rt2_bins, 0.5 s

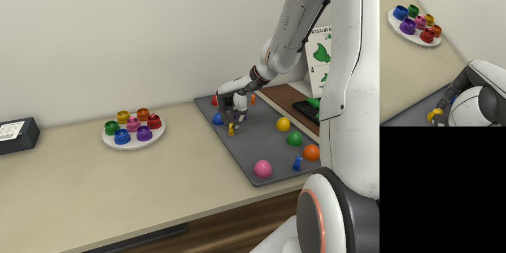R 563 -309 52, 0 0 -100, 98 17 0, 1, tips 21 49 177, 22 81 179, 9 62 98, -14 57 88, -30 57 79. Base. Camera 42 215 521, 70 -47 -55, -59 -81 -6

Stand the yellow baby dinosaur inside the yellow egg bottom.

0 129 129 147 128 128 127 255 128 128 128 128 128 128 128 129 125 128 129 126 127 129 126 128 128 128
